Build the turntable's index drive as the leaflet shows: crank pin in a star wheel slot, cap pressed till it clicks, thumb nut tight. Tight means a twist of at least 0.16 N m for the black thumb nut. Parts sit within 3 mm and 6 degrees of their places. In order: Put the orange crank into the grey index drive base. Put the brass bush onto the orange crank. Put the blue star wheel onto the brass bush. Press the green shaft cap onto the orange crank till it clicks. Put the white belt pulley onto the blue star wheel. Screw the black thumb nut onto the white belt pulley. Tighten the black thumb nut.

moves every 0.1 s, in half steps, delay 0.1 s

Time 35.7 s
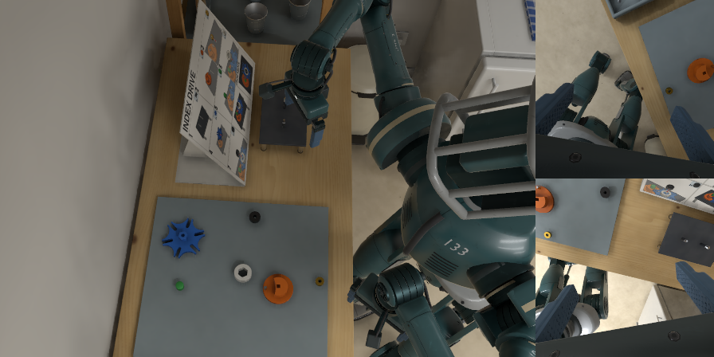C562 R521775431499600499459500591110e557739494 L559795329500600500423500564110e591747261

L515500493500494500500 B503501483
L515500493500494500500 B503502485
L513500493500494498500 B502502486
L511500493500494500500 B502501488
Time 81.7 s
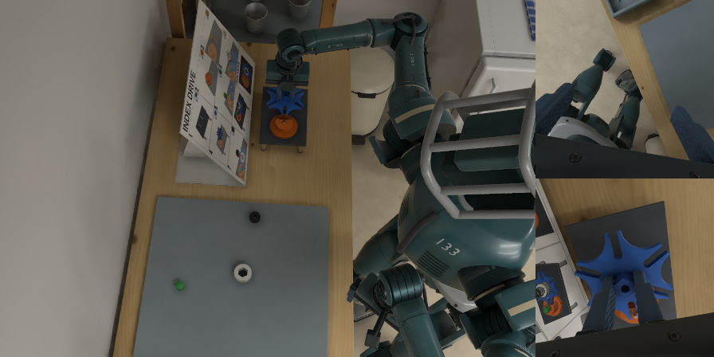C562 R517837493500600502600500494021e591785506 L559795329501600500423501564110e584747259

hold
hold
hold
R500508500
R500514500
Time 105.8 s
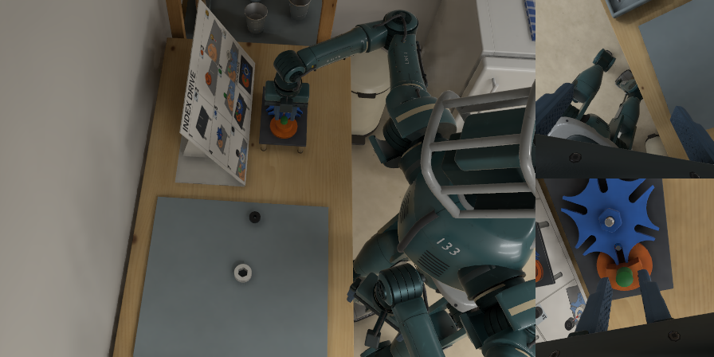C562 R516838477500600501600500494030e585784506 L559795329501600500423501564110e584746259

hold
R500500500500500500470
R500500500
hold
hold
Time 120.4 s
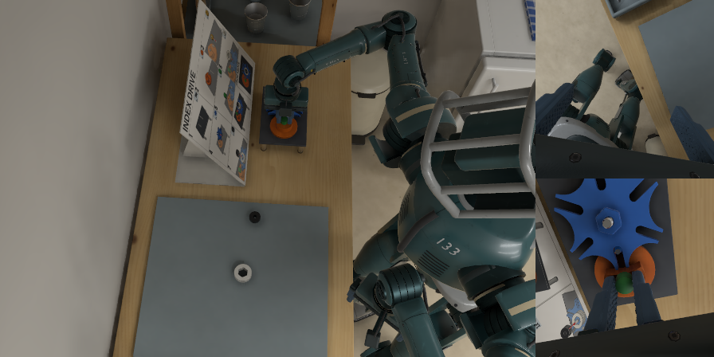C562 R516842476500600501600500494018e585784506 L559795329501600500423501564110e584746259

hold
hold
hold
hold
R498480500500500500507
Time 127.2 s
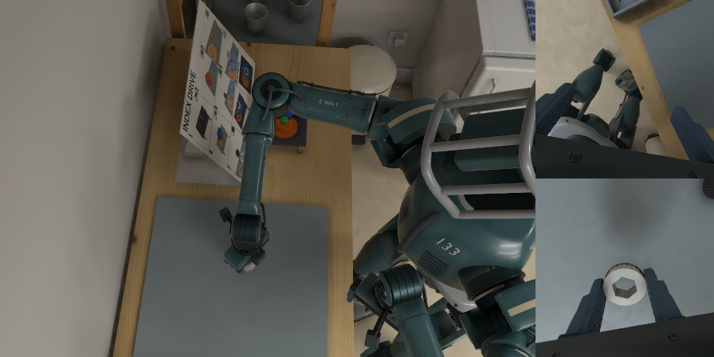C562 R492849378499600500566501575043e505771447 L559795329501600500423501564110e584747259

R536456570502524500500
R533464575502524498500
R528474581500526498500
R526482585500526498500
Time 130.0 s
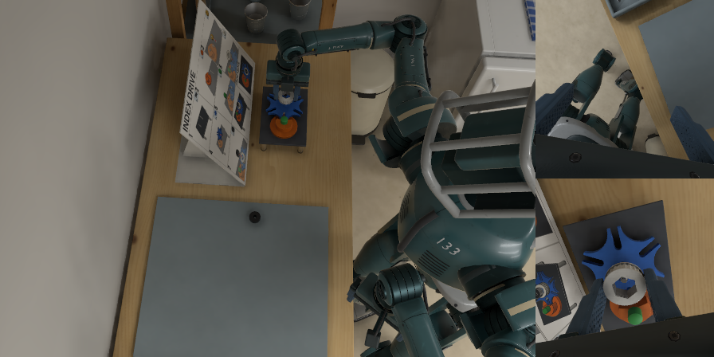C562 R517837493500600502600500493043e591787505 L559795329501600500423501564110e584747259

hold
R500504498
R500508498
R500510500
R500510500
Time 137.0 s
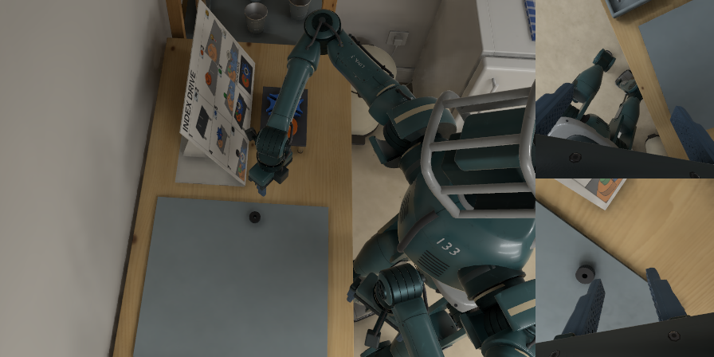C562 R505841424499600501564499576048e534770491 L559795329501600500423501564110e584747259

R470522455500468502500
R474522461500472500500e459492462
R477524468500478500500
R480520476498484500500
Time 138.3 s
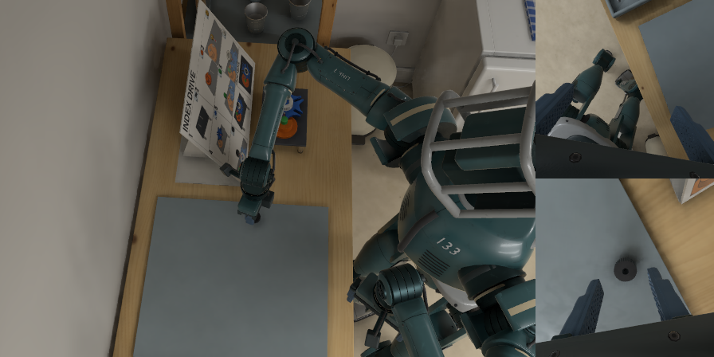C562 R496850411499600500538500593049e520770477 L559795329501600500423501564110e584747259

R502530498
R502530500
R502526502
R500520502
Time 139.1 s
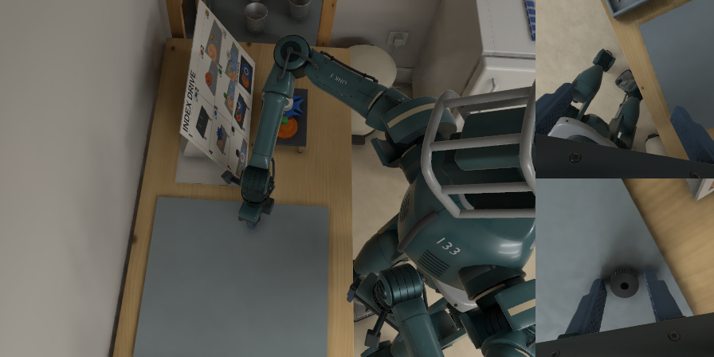C562 R496860411499600500538500593046e519774476 L559795329501600500423501564110e584747259

R500500500
hold
hold
hold
R500500500500500500460
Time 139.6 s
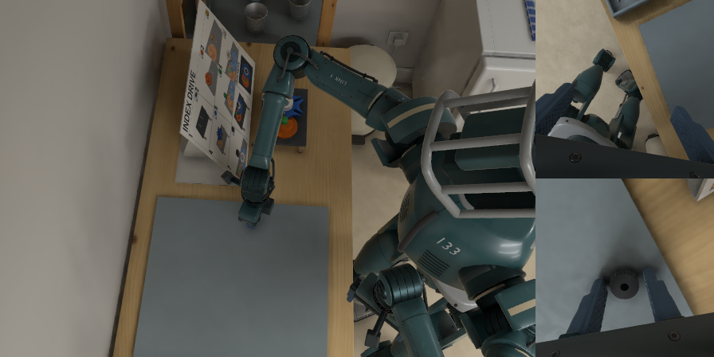C562 R496860411499600500538500593042e518774476 L559795329501600500423501564110e584747259

R500500500500500500460
R500500500500500500467
hold
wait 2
R500482502
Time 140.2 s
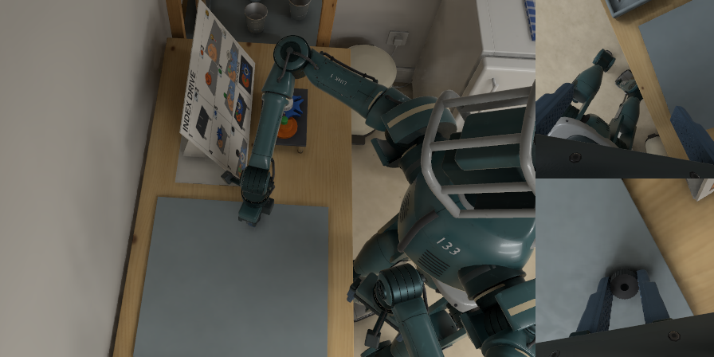C562 R496860411499600500538500593029e518774476 L559795329501600500423501564110e584747259

R502464504
R507444513e518476520
R512436521
R521432534
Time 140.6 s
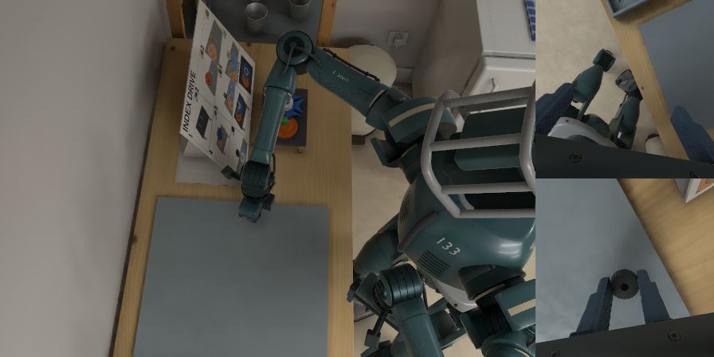C562 R497853412499600500538500593029e520771478 L559795329501600500423501564110e584747259

R530438545
R531452557
R528464565
R527474571
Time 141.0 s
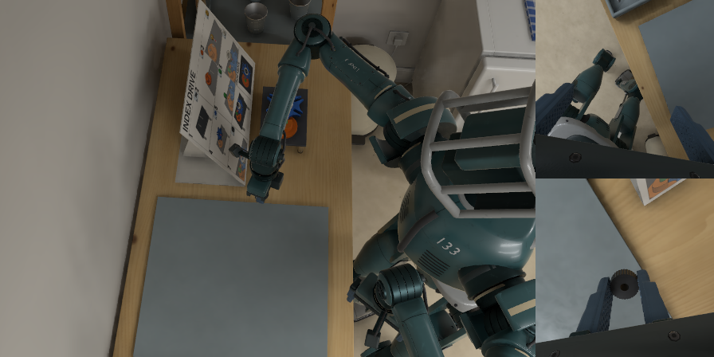C562 R502841421498600500538501593029e531769489 L559795329501600500423501564110e584747259

R529478575502498500500
R527482577
R525484577
R523488578500498498500e586538528
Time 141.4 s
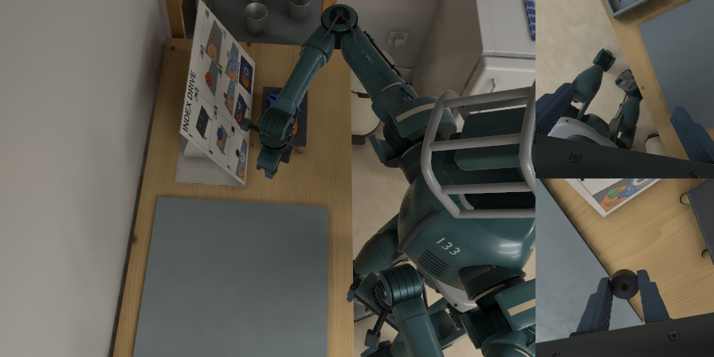C562 R507836436498600500537500593029e548773500 L559795329501600500423501564110e584747259

R519492578
R517496580500498498500
R517496580502496500500
R516498582e574530505
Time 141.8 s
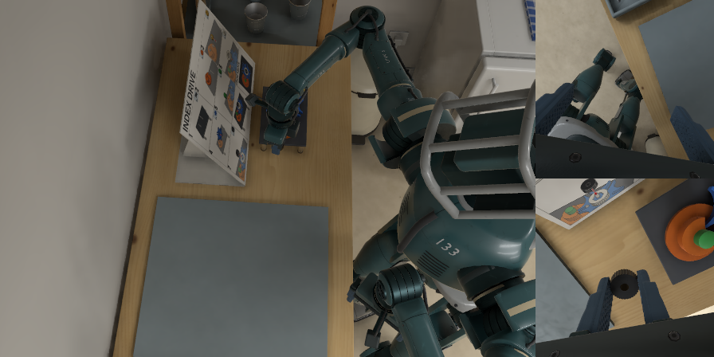C562 R511834453499600500535501593029e566781505 L559795329501600500423501564110e584747259

R516500584502498500500
R514500584500498500500
R516502582e557518495
R512502582502498500500
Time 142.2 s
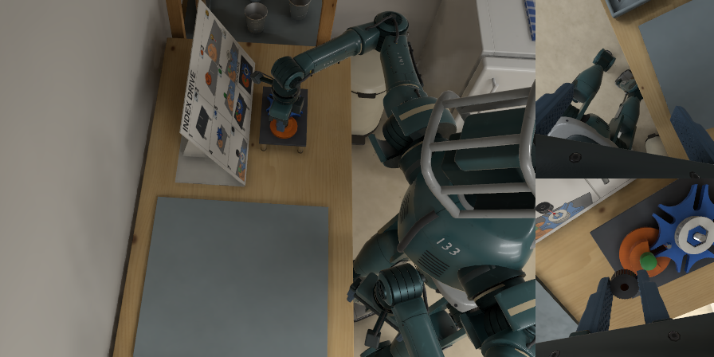C562 R514833470499600500533501594029e581786506 L559795329501600500423501564110e584747259

R511502579502496500500
R507502571e526508496
R505504557
R502508538
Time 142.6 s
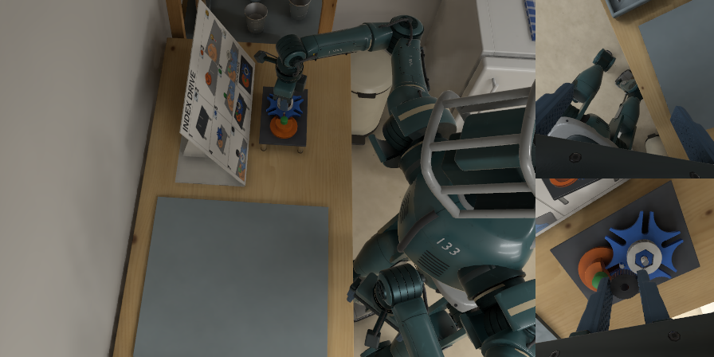C562 R516834486499600500531500595029e589788505 L559795329501600500423501564110e584747259

R500512522
R501510508
hold
hold
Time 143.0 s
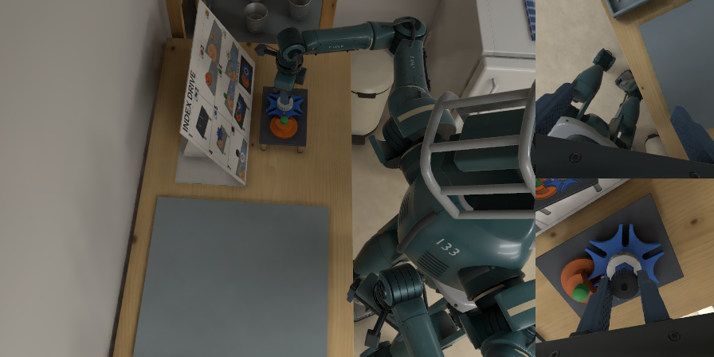C562 R516836492499600501531500595029e591788505 L559795329501600500423501564110e584747259

hold
R498502500
R498504500
R498504500
R500504500
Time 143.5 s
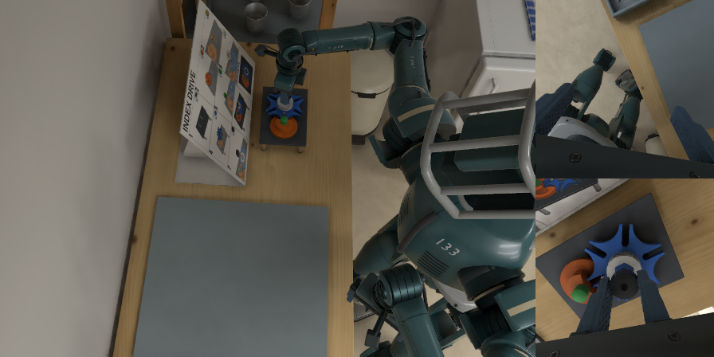C562 R516836492499600501531500595029e591788505 L559795329501600500423501564110e584747259

hold
hold
hold
R498502500
R498504500
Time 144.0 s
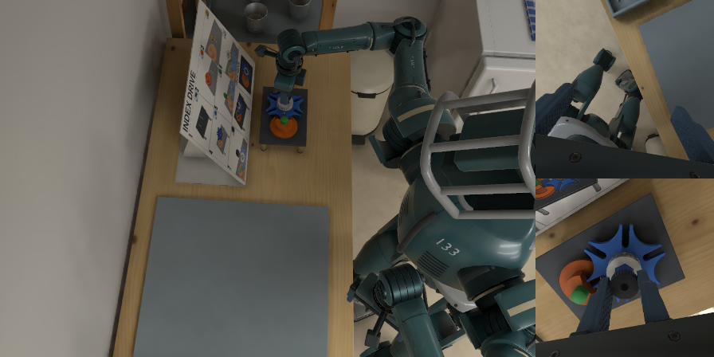C562 R516837492498600501531500595029e591788505 L559795329501600500423501564110e584747259

R498506500
R500506500
R500506500
R500506500
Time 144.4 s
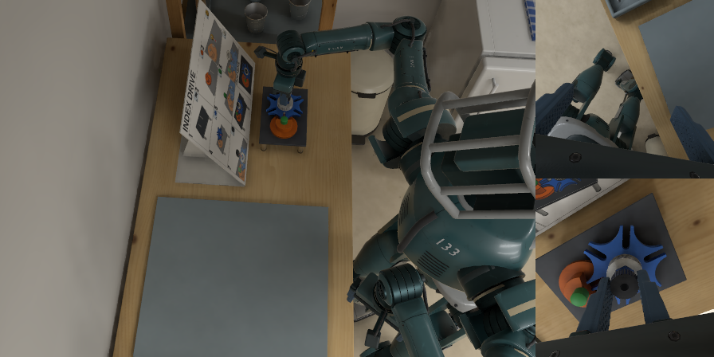C562 R516838492499600501531500595029e591788505 L559795329501600500423501564110e584747259

hold
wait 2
R498502500
R498504500
R500506500
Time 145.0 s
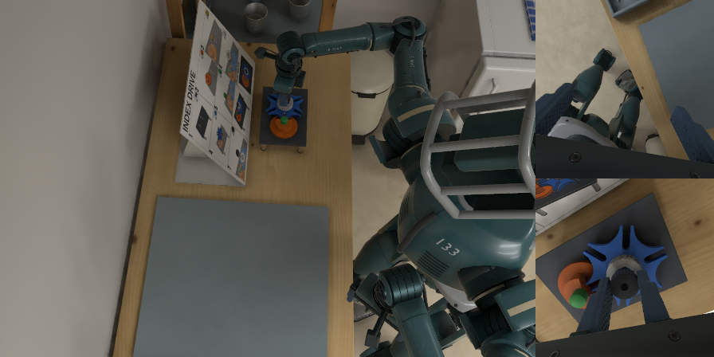C562 R516839492499600501531500595029e591788505 L559795329501600500423501564110e584747259

hold
R500506500
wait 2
R500506500500516500504e500508498
R500506500500532500500
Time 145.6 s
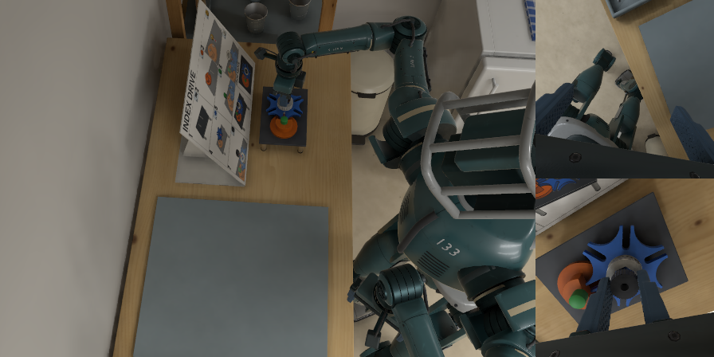C562 R516839492499600501532500595029e591788505 L559795329501600500423501564110e584747259

R502506500500540500500
R502506500500540500500e502506498
R502506500500540500500
R500506500500540500500
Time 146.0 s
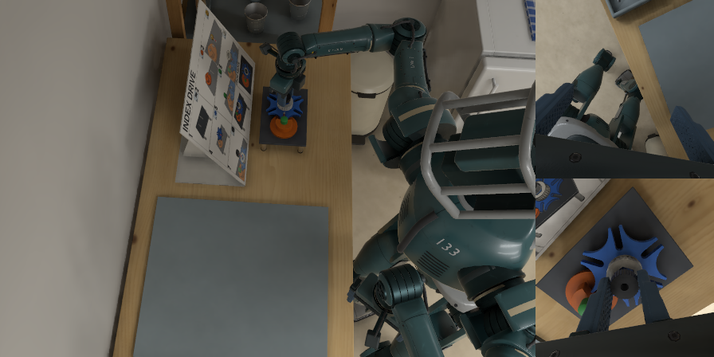C562 R516839492499600501557500582029e591789505 L559795329501600500423501564110e584747259

R502506500500540500500
R502506500498540500500e500508498
R502506500498540500500
R500506500500542500500
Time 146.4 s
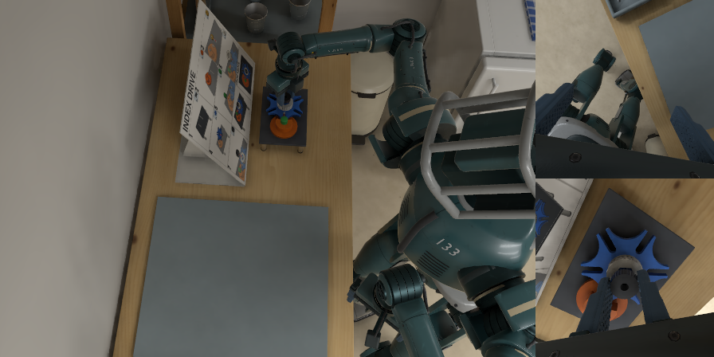C562 R516839492499600501577500563029e591790505 L559795329501600500423501564110e584747259

R500506500500542500500e500506498
R500506500500540500500
R500506500498540500500
R500506500498540500500e500506498
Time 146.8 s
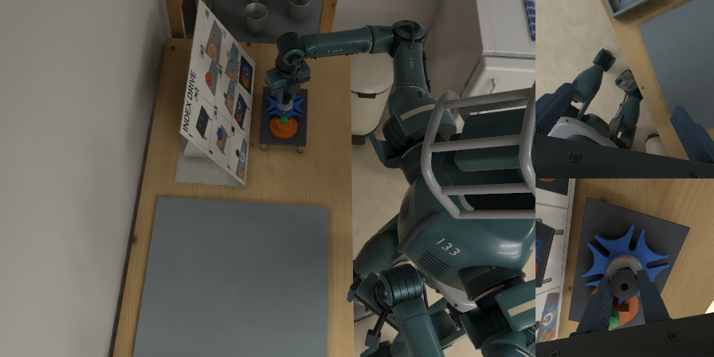C562 R516839492499600502592500539029e591791505 L559795329501600500423501564110e584747259

R500506500500540500500
R500508500500540500500
R500508500500542500500e500508498
R500508500498542500500
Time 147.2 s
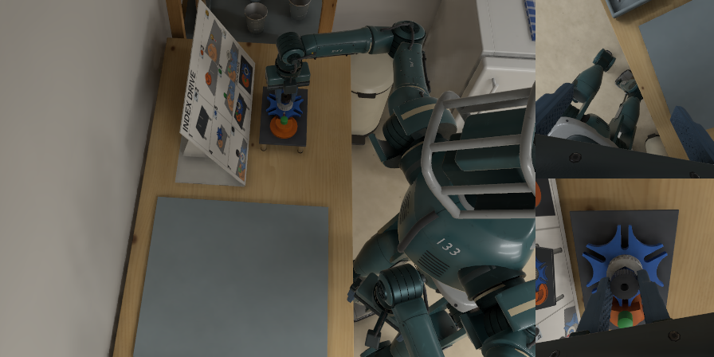C562 R517839492499600502599500512029e590791504 L559795329501600500423501564110e584747259

R500506500498540500500
R502506500500540500500
R500506500500540500500e500508498
R500506500500538500500
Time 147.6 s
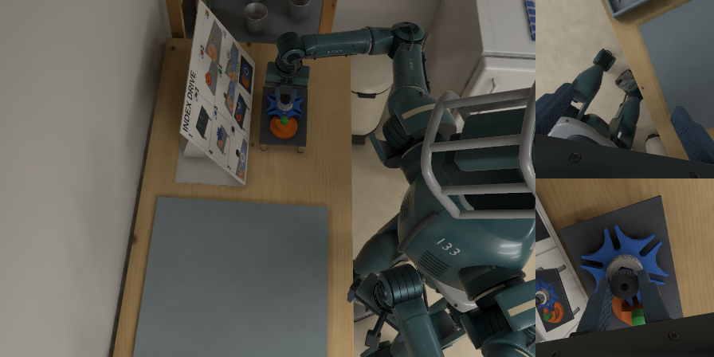C562 R517839492500600502599501483029e590792504 L559795329501600500423501564110e584747259

R500506500500526500500
hold
hold
R500506500498516500500
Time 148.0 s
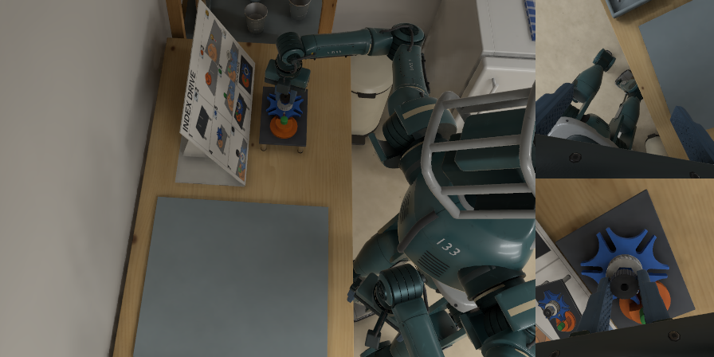C562 R517839492500600502595501469029e590793504 L559795329501600500423501564110e584747259

R500506500498532500500e500508498
R502506500500538500500
R502506500500540500500
R500506500500540500500
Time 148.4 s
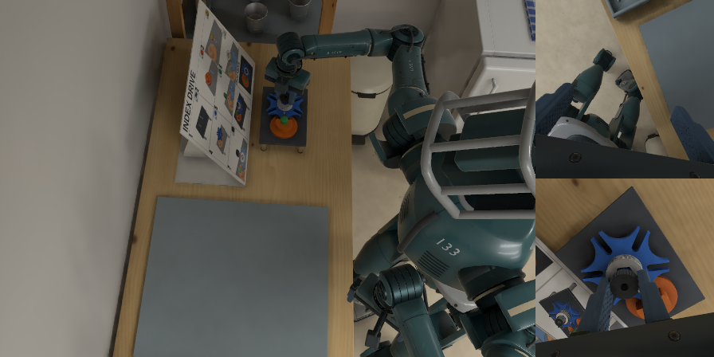C562 R517839492500600501587501450029e590794504 L559795329501600500423501564110e584747259

R500506500500540498500e500486504
R500506500500540500500
R502506500500540500500
R500506500498540500500
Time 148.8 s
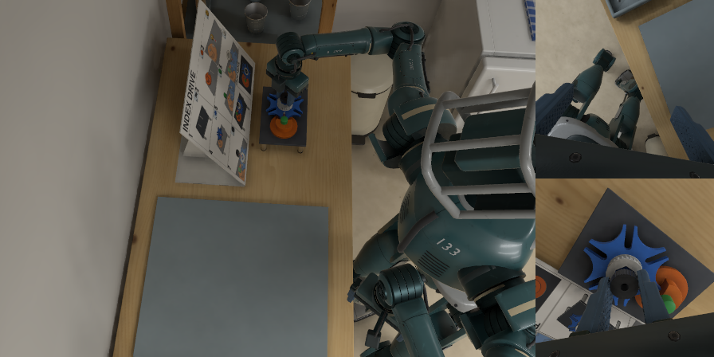C562 R517839492500600501569501428029e590792504 L559795329501600500423501564110e584747259

R500506500500540500500
R500506500500540500500
R500506500500540500500e500508498
R500506500500540500500
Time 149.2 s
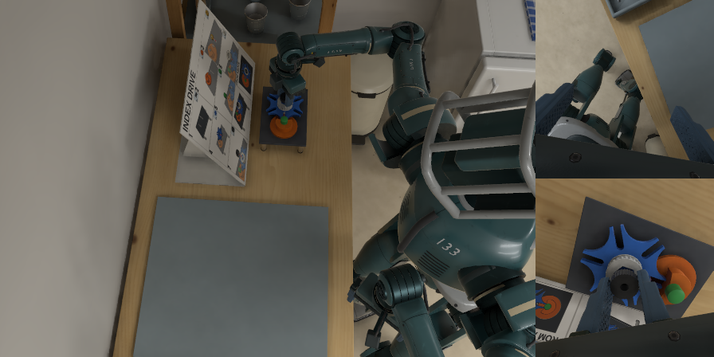C562 R517839492501600501546501411029e590792504 L559795329501600500423501564110e584747259

R500506500498540500500
R500506500498540500500
R500506500500540500500e500508498
R500506500500540500500
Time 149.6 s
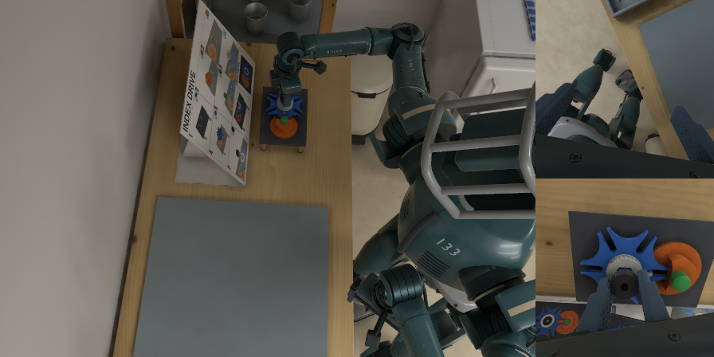C562 R518839492501600500520500402029e590793504 L559795329501600500423501564110e584747259

R500506500500540500500
R500504500500540500500e500506498
R500504500498540500500e500496500
R500504500498540500500
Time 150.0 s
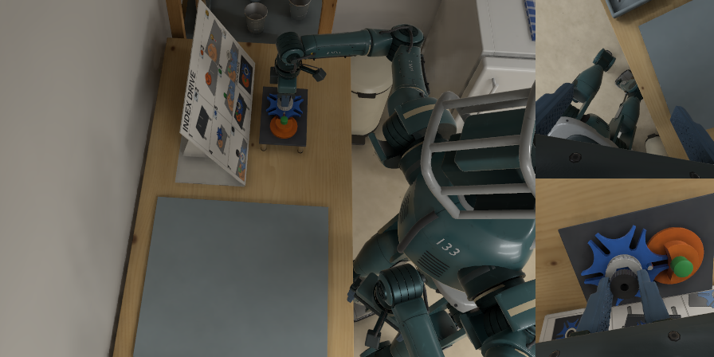C562 R518839491501600500492500400029e590794504 L559795329501600500423501564110e584747259

R500504500500540500500
R500504500500540500500
R500504500500540500500
R500506500500540500500
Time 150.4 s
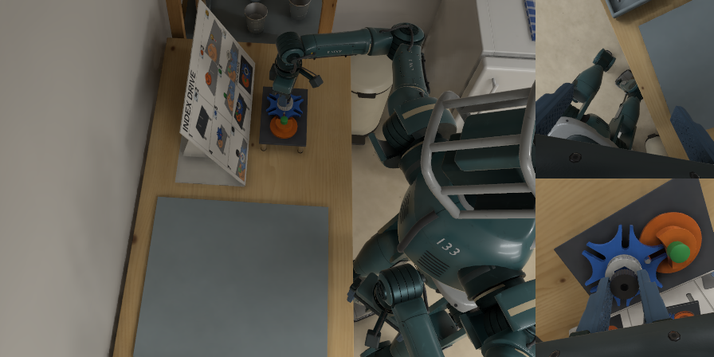C562 R517839491501600500464500407029e590793504 L559795329501600500423501564110e584747259

R500506500500538500500
R500506500500524500500
hold
hold
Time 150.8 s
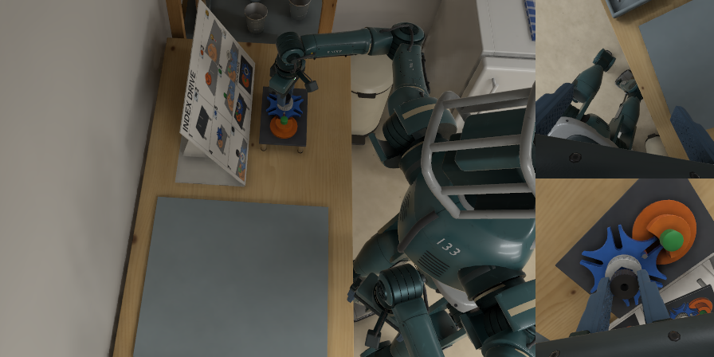C562 R517839491501600500446500416029e590792504 L559795329501600500423501564110e584747259

R500506500498516500500
R500506500498532500500
R500506500500540500500e500508498
R500506500500540500500
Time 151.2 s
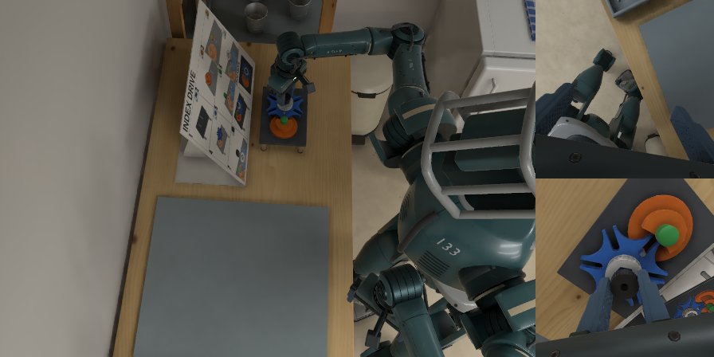C562 R517839491501600499434500425029e590792504 L559795329501600500423501564110e584747259

R500506500500540500500
R502506500500540500500
R502506500500540500500e500508498
R502506500498540500500
